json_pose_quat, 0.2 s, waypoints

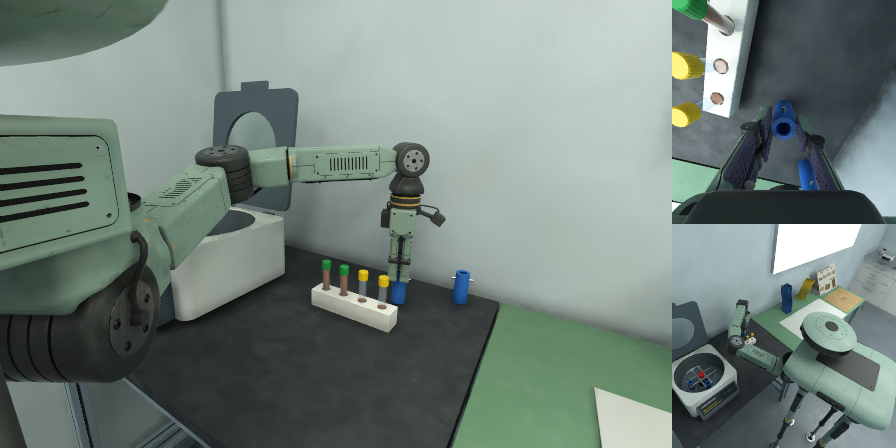R 762 -195 84, 0 0 -100, 99 13 0, 30. Base. Camera 68 -323 385, 89 36 -27, 38 -92 2
{"arm": {"position": [0.762, -0.195, 0.084], "rotation": [0.001, -0.658, -0.753, -0.001], "gripper": 0.030}, "base": [0.000, 0.000, 0.000]}

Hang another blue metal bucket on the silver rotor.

{"arm": {"position": [0.761, -0.194, 0.114], "gripper": 0.001}}
